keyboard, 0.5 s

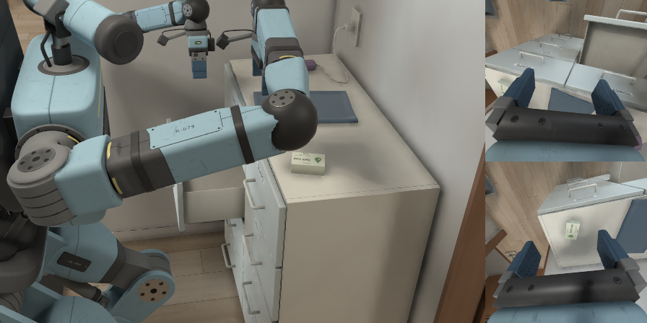R 63 602 1258, 0 100 0, -18 0 98, 94. L -114 723 1562, 4 96 -27, -10 27 96, 94. Camera 1729, 1 55 83, 100 -2 0

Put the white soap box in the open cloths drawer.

L> d22 f4 s28 k1 e3
